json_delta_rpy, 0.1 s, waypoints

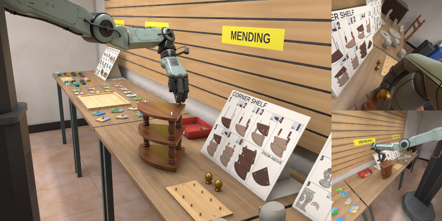R 382 -609 250, 0 -1 -100, -99 -11 0, 20, tips 19 37 148, 31 75 150, 8 75 150, -14 51 68. Base. Camera -855 -305 576, 94 -19 -29, -20 -98 0

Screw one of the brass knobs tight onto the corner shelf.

{"arm": {"position": {"x": 0.4, "y": 0.3, "z": 0.0}, "rotation": {"roll": 0.3, "pitch": -0.1, "yaw": 0.3}, "grip": 0.05, "thumb": {"thumb_x": 3.0, "thumb_y": 13.9, "thumb_z": -4.0}, "index": {"index_x": -1.1, "index_y": -7.9, "index_z": -2.0}, "middle": {"middle_x": 0.2, "middle_y": -7.1, "middle_z": -2.6}, "ring": {"ring_x": 0.0, "ring_y": -0.2, "ring_z": 0.4}}, "base": {"forward": -0.9, "left": 0.0, "turn_left": 0.0}}
